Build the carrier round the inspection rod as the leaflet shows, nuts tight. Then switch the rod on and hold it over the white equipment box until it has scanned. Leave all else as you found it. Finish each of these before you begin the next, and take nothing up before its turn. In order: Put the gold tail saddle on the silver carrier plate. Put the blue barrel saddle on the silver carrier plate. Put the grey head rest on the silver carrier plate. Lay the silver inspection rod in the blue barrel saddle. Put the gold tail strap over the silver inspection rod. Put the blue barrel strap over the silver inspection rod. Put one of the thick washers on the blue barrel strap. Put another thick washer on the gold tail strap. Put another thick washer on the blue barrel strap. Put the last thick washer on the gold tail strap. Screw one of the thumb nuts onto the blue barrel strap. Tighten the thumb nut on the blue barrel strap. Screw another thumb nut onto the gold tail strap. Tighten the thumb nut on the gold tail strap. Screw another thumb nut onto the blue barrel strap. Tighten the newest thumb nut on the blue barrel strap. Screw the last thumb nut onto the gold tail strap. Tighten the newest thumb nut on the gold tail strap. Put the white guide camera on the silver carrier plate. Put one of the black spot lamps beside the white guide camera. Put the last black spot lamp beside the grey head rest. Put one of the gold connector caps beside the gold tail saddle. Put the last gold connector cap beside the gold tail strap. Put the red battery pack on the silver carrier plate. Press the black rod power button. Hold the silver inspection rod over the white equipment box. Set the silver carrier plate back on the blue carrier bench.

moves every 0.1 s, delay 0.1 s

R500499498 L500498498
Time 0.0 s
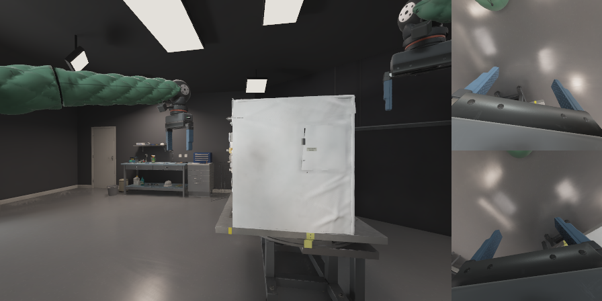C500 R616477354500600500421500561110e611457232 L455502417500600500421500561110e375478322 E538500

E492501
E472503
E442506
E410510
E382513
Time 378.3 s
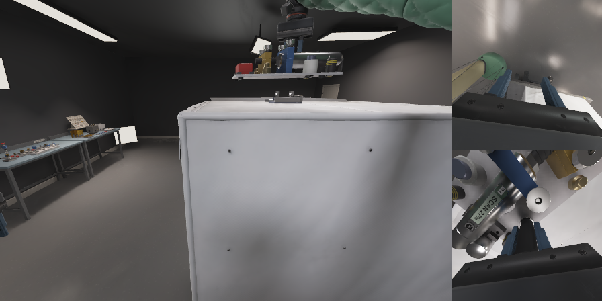C518 R558477424500600500411500546030e607473316 L342599341500600500494500600062e306566219 E500517

hold
hold
hold
hold
hold
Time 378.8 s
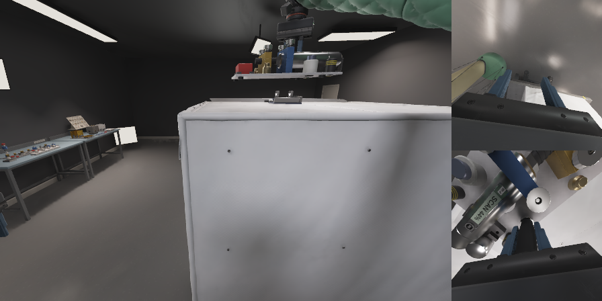C518 R558477424500600500411500546030e607473317 L341599341500600500494500600062e306566220 E500517

hold
hold
hold
hold
hold
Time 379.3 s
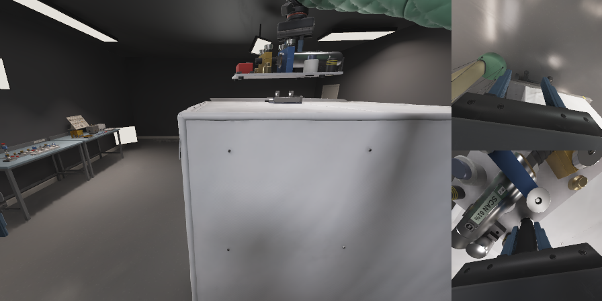C518 R558477424500600500411500546030e607473316 L342599341500600500494500600062e306566220 E500517

hold
hold
hold
hold
hold
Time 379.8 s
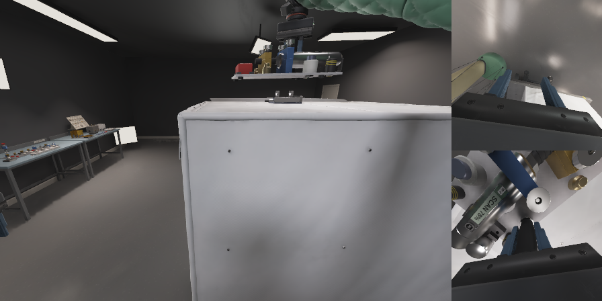C518 R558477424500600500411500546030e607473316 L341599341500600500494500600062e306566220 E500517

hold
hold
hold
hold
hold
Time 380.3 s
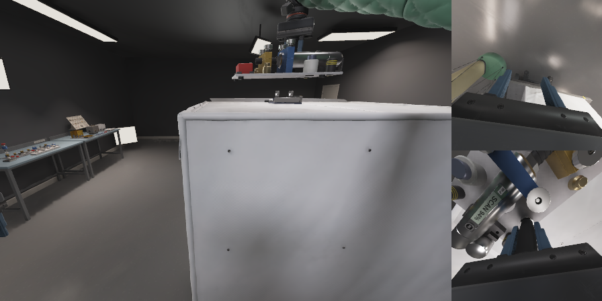C518 R558477424500600500411500546030e607473317 L341599341500600500494500600062e306566220 E500517

hold
hold
hold
hold
R501490487
R501491477
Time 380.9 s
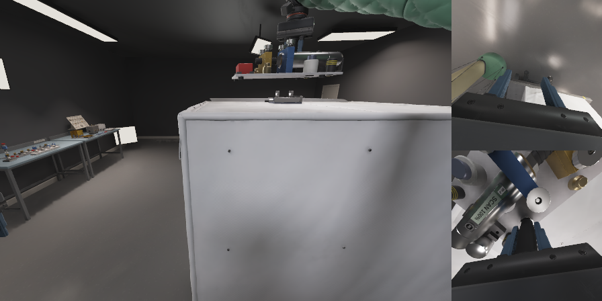C518 R558477424500600500411500546030e607473316 L342599341500600500494500600062e306566220 E500517

R502491465
R503490456e517499487
R502489447e520497481 Le500498512
R502489441e519501481
R501490441e518506483
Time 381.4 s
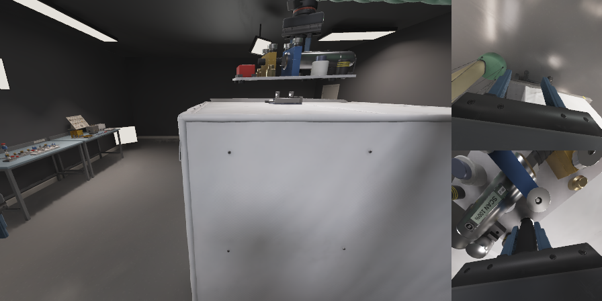C518 R558479406500600502412499547030e623470303 L342600341500600500494500600062e306567219 E500517

R500491442e519504481
R500492443e519504481
R500492443e519505481
R501491443e518505482
R501492440
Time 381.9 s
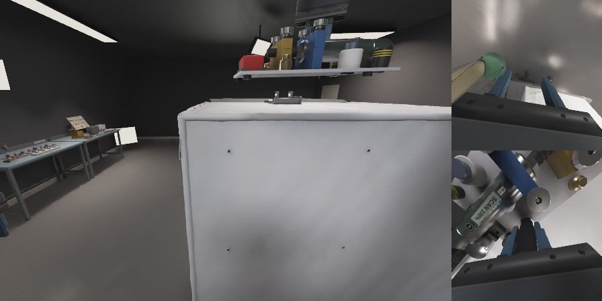C517 R558479377500600501411500546030e638470288 L341599342500600500494500600062e305567222 E500517

R502492439
R502494440e517505480
R501501442e517505479
R500509446e518510484
R501522455
